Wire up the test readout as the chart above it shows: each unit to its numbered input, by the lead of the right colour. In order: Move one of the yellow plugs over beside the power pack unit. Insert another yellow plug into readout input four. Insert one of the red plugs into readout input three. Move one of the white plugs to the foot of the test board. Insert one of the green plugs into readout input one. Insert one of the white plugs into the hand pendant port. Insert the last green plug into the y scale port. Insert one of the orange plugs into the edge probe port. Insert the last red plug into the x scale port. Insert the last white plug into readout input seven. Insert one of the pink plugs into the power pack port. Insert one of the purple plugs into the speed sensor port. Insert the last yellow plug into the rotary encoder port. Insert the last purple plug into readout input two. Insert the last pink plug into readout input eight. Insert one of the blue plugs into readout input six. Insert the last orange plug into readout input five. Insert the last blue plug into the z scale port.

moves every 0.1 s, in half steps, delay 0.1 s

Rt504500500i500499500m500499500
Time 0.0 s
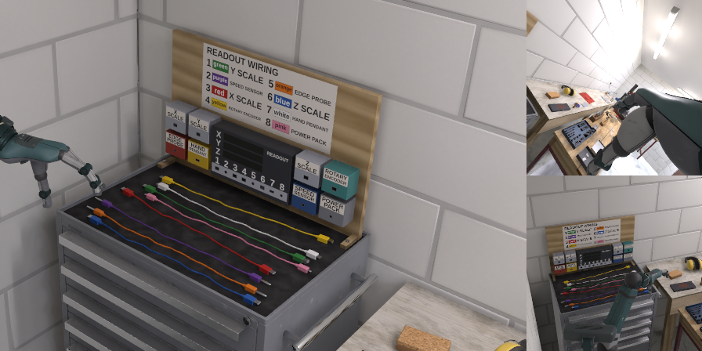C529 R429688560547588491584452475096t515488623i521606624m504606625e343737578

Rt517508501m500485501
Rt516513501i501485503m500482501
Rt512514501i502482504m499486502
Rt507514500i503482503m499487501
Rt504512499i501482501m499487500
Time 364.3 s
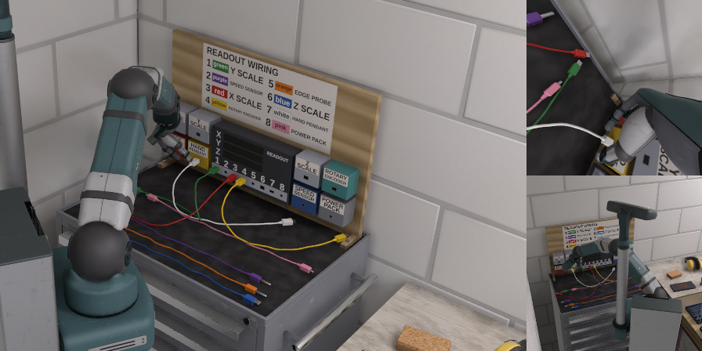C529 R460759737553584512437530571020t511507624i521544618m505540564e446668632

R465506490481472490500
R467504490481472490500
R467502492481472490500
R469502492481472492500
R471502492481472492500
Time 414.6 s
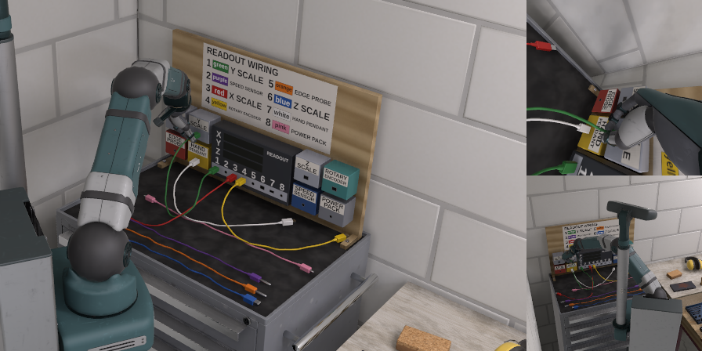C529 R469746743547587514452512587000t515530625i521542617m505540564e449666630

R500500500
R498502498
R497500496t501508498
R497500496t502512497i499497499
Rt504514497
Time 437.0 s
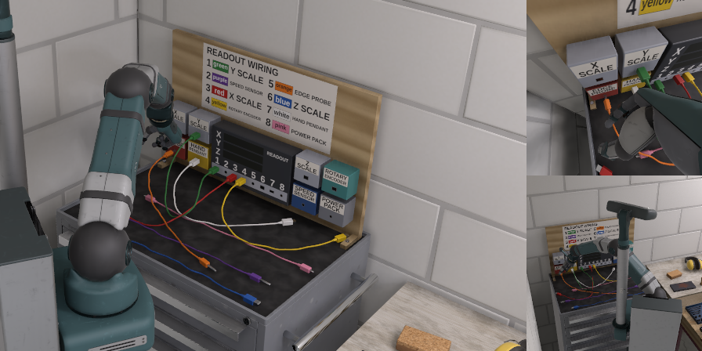C529 R445754743443575534582550529017t511514624i521552624m505540564e445668632

R498496504502468484500
R498496504502468484500
R498496502502468484500
R498496502500468484500
R498496504502470484500
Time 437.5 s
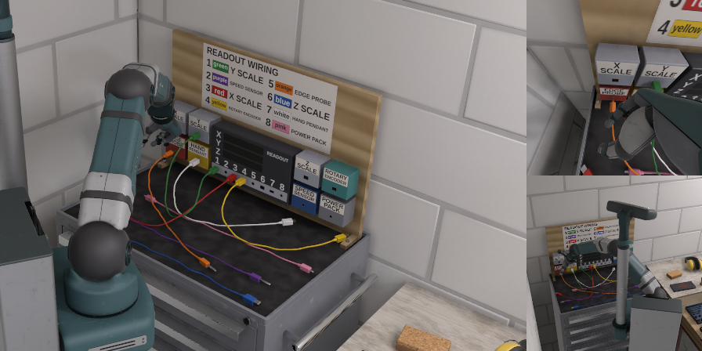C529 R444754743448584516575535556017t511514624i521552624m505540564e445669633

R498498504501482490500
hold
hold
R498498500501486492500
R496496501502472486500
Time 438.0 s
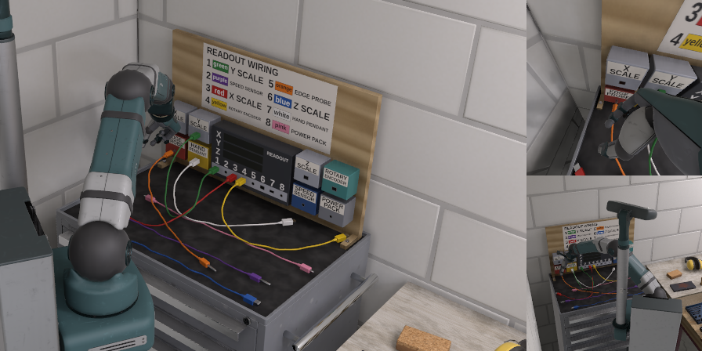C529 R444753743451586512571531563017t511514624i521552624m505540564e445669633

R496496503502468482500
R496498503502468482500
R496498503502468482500
R496498503502470482500
R494496501502470482500
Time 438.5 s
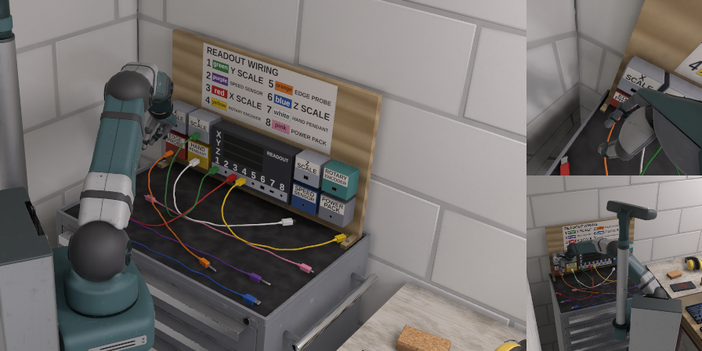C529 R444753744464593501553519583017t511514624i521552624m505540564e444670634

R494496501502468482500
R494496501502468482500
R494498501502470482500
R496498501502470482500
R496498501502470482500
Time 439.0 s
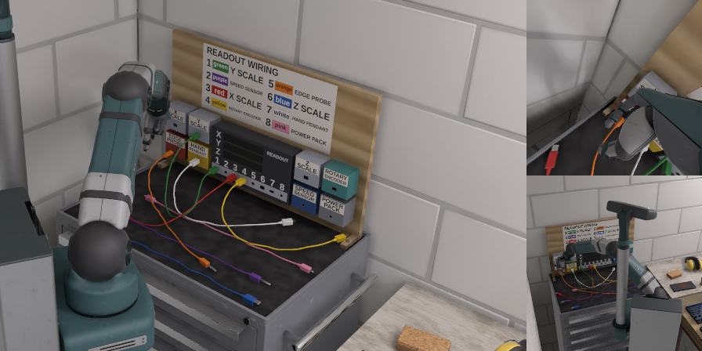C529 R443753744482598495529510595017t511514624i521552624m505540564e443671634

R498500504504470480500
R500500504506470481500
R500502504504470480500
R500502504504470480500
R501504504507470479500
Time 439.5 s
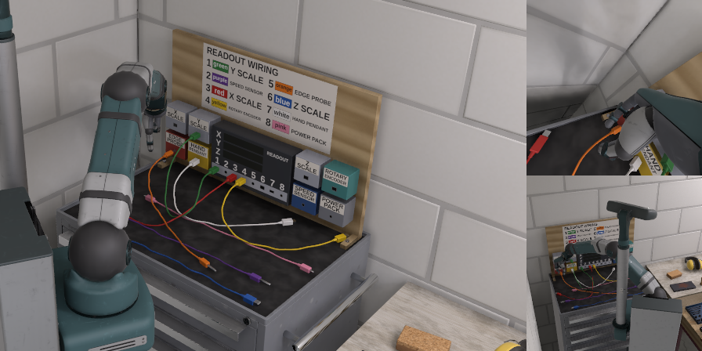C529 R443753745504600498499502600017t511514624i521552624m505540564e443671634

R503504506507470479500
R505508507505472478500
R505510507505472478500
R505512509505472478500
R507512509505472478500
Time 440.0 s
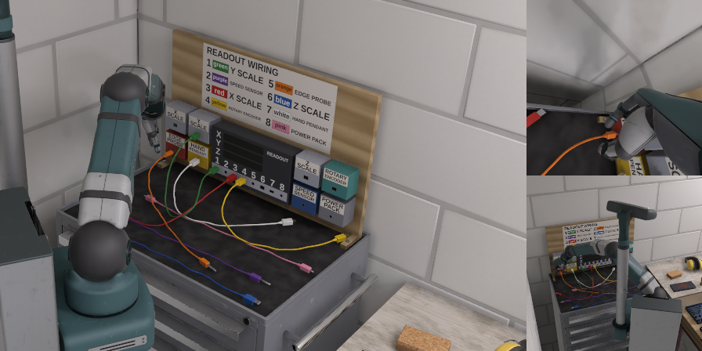C529 R446756748524597506472501596017t511514624i521552624m505540564e442672635

R507514511503472478500
R509518511501472478500
R508530513501474478500
R510540515500478480500
R508540513500484486500
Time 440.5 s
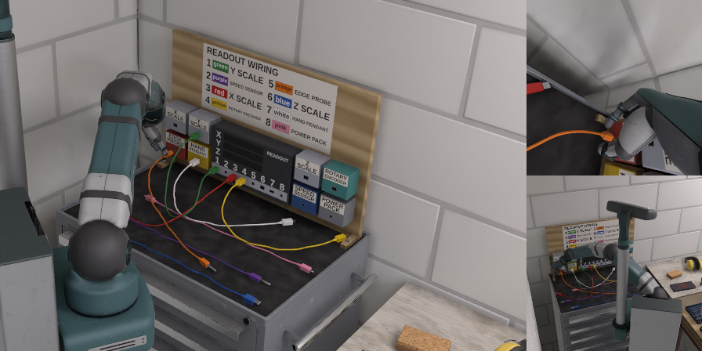C529 R448762751539591514452507588017t511514624i521552624m505540564e442678638

R505534509501490492500
R501518504500496496500
hold
hold
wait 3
Rt501511501i499494497
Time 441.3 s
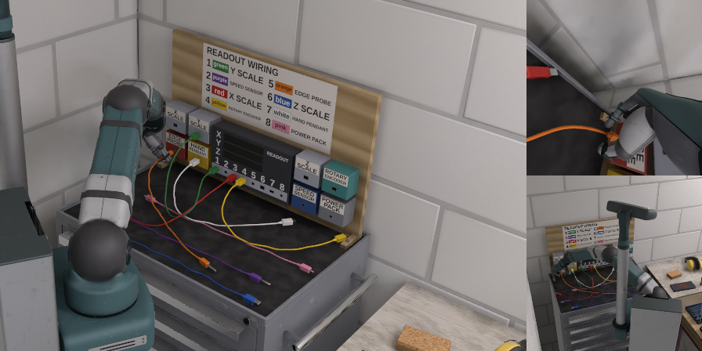C529 R449766753541590516449509585017t511514624i521552624m505540564e442681640

hold
Rt501511501i499494497
Rt502513500i500496497
Rt502512499
Rt502514498i500498498
